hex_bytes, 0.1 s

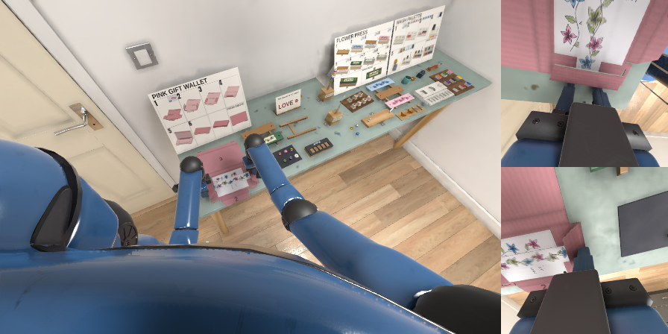R 20 819 432, 2 100 1, 93 -2 37, 0. L -212 831 338, -2 100 -1, 37 0 -93, 36. Base. Head 13 61. Camera 844, 0 87 49, 100 0 0

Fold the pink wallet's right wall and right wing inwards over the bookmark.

7FC84382A800800800FFF8008008008008008009EE800800800800800
